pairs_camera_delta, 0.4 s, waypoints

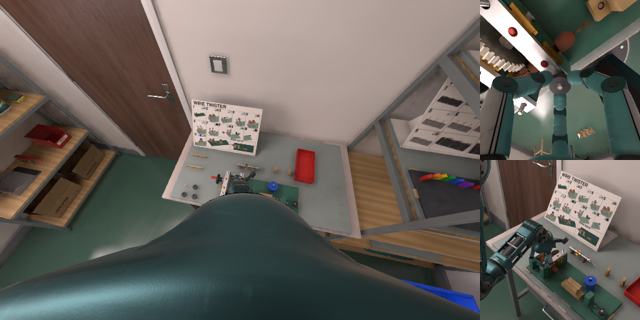R -11 177 810, 0 50 87, 17 85 -49, 24, tips 0 -19 152, 17 10 151, -18 11 151. Base. Camera 912, 0 -50 -87

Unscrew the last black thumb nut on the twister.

position x=+0 y=-1 z=+0 rotation rx=+0.0 ry=-6.6 rz=-11.6 grip=+1 thumb thumb_x=+0 thumb_y=+32 thumb_z=-23 index index_x=-39 index_y=-22 index_z=-34 middle middle_x=+39 middle_y=-22 middle_z=-34 | base forward=+0 left=+0 turn_left=+0.0
